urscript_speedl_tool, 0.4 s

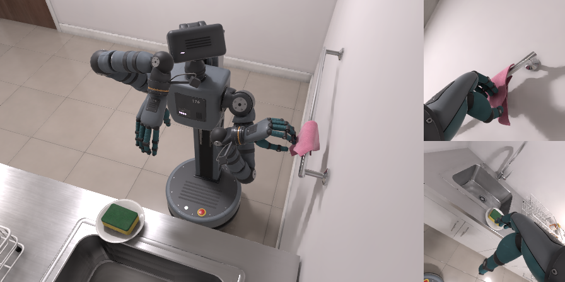R -152 751 629, 0 100 0, -31 0 -95, 96, tips 15 -12 123, 21 106 124, 4 106 125, -13 107 122, -28 104 102. L 238 781 626, 92 32 -20, -32 95 6, 32, tips 15 -23 124, 21 -70 126, 4 -70 125, -13 -71 122, -28 -73 109. Camera 1856, 0 77 63, 100 0 0

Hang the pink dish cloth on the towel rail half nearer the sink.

speedl(in_tool([-0.001, 0.000, 0.000, 0.00, 0.00, 0.00]), a=5) # right
rq_move(0) # right
set_thumb([0.000, 0.000, 0.000]) # right
set_index([0.000, 0.000, 0.000]) # right
set_middle([0.000, 0.000, 0.000]) # right
set_ring([0.000, 0.000, 0.000]) # right
set_little([0.000, 0.000, 0.000]) # right
speedl(in_tool([0.021, 0.061, -0.138, 0.00, 0.00, 0.00]), a=5) # left
rq_move(168) # left
set_thumb([0.000, 0.000, 0.000]) # left
set_index([0.000, 0.000, 0.000]) # left
set_middle([0.000, 0.000, 0.000]) # left
set_ring([0.000, 0.000, 0.000]) # left
set_little([0.000, 0.000, 0.000]) # left
